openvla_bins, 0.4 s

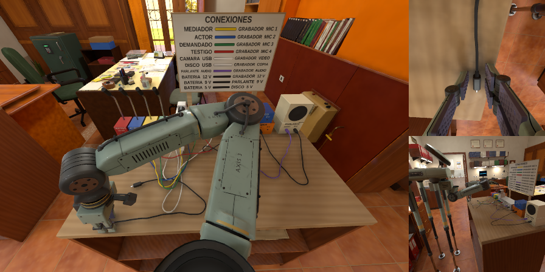R -285 254 439, -20 76 62, 15 65 -75, 26. Base. Head 0 41. Camera 503, 0 -75 -66

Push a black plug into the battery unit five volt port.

128 128 128 128 128 128 15 128 128 128 128 128
